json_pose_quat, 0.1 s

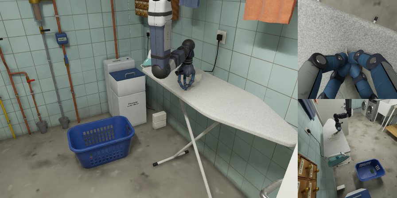R 249 61 903, 0 0 -100, 59 81 0, 4, tips 0 -9 147, 10 0 147, -1 11 147, -3 0 143. Base. Camera -662 -754 1466, 54 70 -47, 79 -62 -2
{"arm": {"position": [0.249, 0.061, 0.903], "rotation": [0.002, -0.312, -0.950, 0.001], "gripper": 0.004, "thumb": [0.000, -0.009, 0.147], "index": [0.010, 0.000, 0.147], "middle": [-0.001, 0.011, 0.147], "ring": [-0.003, 0.000, 0.143]}, "base": [0.000, 0.000, 0.000]}

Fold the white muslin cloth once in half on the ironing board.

{"arm": {"position": [0.249, 0.062, 0.903], "rotation": [0.001, -0.312, -0.950, 0.002], "gripper": 0.000, "thumb": [0.000, 0.005, 0.138], "index": [-0.010, 0.000, 0.134], "middle": [0.000, -0.009, 0.135], "ring": [0.010, 0.000, 0.136]}}
